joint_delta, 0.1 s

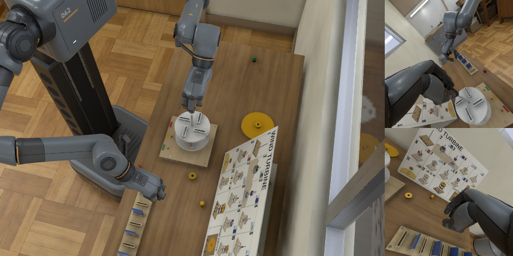R joints 14 73 -43 119 31 -45 51, 535 -275 157, 3 0 -100, 98 19 3, 11, tips 17 33 124, 25 61 124, 6 61 125, -13 40 66. L joints 39 43 -41 119 68 -68 -7, 500 -1 273, 0 -8 -100, -30 95 -7, 8, tips 17 -34 123, 24 -58 125, 6 -59 124, -14 -43 56. Torso joints 756. Base. Camera 904 -566 1337, -29 40 -87, 84 55 -2

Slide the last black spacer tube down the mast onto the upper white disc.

R499501500500500501500501t500500500i500501500m500500500r500500500 L498497495495499501498492t502487496i499509497m500506498r500501500 B500500500
